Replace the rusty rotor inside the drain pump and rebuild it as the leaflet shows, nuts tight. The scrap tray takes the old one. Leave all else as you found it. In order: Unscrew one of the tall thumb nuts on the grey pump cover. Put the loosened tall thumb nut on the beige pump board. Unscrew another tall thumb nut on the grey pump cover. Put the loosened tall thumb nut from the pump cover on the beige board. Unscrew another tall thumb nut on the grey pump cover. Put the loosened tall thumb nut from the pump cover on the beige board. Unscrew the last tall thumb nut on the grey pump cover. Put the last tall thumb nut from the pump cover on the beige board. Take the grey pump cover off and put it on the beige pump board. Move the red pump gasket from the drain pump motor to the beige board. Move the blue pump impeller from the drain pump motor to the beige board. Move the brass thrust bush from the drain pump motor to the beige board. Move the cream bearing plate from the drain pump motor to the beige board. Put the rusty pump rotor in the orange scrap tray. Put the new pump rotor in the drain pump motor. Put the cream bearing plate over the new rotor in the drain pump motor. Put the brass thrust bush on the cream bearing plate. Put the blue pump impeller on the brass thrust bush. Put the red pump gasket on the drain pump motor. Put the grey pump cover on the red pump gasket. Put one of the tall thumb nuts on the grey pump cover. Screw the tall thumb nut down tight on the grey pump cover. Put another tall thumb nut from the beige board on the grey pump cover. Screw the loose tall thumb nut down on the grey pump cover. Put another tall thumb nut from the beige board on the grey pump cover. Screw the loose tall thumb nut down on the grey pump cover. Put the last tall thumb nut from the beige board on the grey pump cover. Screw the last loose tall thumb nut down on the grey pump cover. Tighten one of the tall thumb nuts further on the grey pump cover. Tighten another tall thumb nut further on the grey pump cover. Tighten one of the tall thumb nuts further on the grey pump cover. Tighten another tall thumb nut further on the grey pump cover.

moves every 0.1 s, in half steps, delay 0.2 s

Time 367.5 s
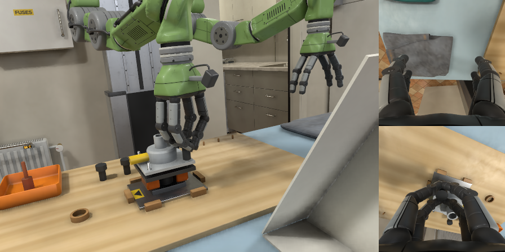C514 R493539380500600500415500448000t519495646i518505646m482505646r482495646e449481444 L591531459500600500408500460126t518574647i518426647m482426647r482574647e534487509

R498498501500614500500t500532477i500456463m500456463r500543463
R497498502500614500500t500533475i500455461m500455461r500545461
R497498502500614500500
R498496501500616500500
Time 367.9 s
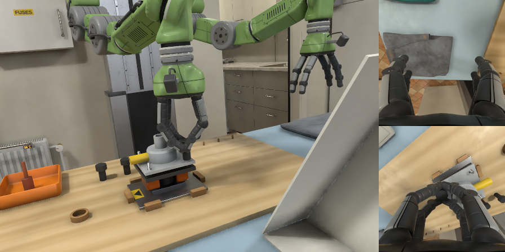C514 R493539380500600500405500532000t519496646i518505646m482505646r482496645e449484444 L590531459500600500408500460126t518574647i518426647m482426647r482574647e534487509

R498496501500616500500
R497498502500614500500r500544461
R497498502500614500500
R498498501500614500500
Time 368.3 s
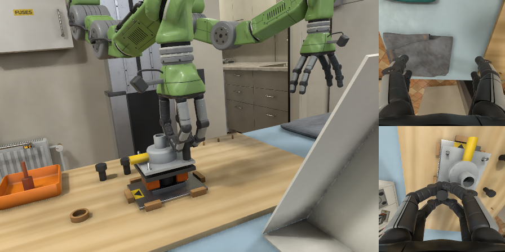C514 R493539380500600500464500593000t519496645i518505646m482505646r482496645e449486444 L591531459500600500408500460126t518574647i518426647m482426647r482574647e534487509

R498498501500614500500
R497496502500614500500
R497496502500616500500
R498498501500616500500
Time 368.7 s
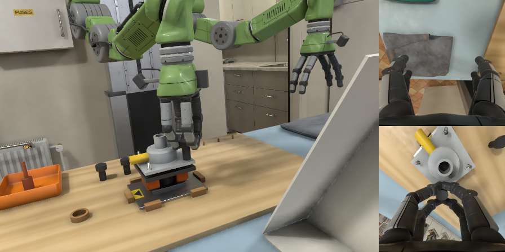C514 R493539380500600500547500588000t519496645i518505646m482505646r482496645e449488444 L590531459500600500408500460126t518574647i518426647m482426647r482574647e534487509

R497498502500614500500
R497496502500614500500
R498498501500614500500
R497498502500614500500
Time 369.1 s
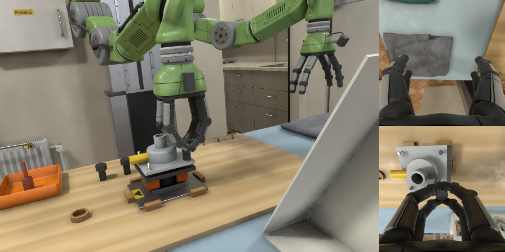C514 R493539380499600500598501520000t519496645i518505646m482505646r482496645e450490443 L591531459500600500408500460126t518574647i518426647m482426647r482574647e534487509

R497498502499614498500
R497498502499616498500
R497498502500616500500
R497498502500614500500
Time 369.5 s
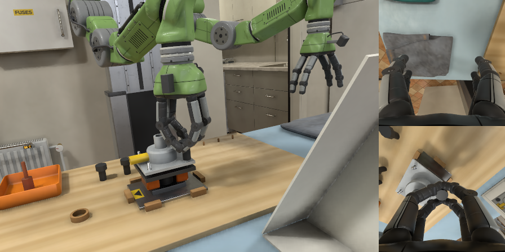C514 R493539380500600500578500438000t519496645i518505646m482505646r482496645e450491443 L591531459500600500408500460126t518574647i518426647m482426647r482574647e534487509

R498498501500606500500
R498498501500566500500
R497498502499522498500
hold
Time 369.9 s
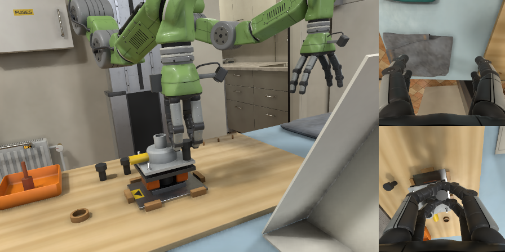C514 R493540380499600500510501400000t519496645i518505646m482505646r482496645e450491443 L591531459500600500408500460126t518574647i518426647m482426647r482574647e534487509

R497498502500500500500
Rt500528481i500460469m500460469r500539469
R498498501500498500500t500525484i500464474m500464474r500536474
R497498502500492500500t500518489i500472482m500472482r500527482
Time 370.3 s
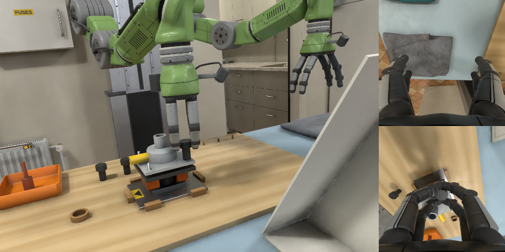C514 R493539380500600500506500400000t519496645i518505646m482505646r482496645e450491443 L591531459500600500408500460126t518574647i518426647m482426647r482574647e534487509

R497496502500478500500t499503497i500492495m500492495r500508495
R498494501500440500500t499492501i500506500m500506500r500493500
R497490502500404500500t499491501i500508501m500508501r500492501
R497486502500388500500
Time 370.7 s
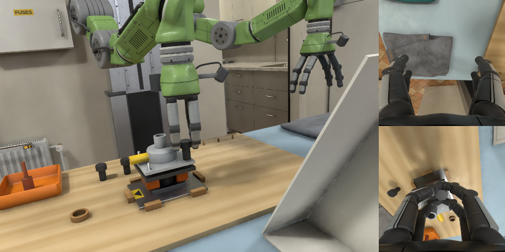C514 R493539380500600500520500402000t519495645i518506646m482506646r482494646e450491443 L591531459500600500408500460126t518574647i518426647m482426647r482574647e534487509

R497488502502384499500t500497501
R497494502502382499500
R497498502500382500500r500499500
R498498501500382500500
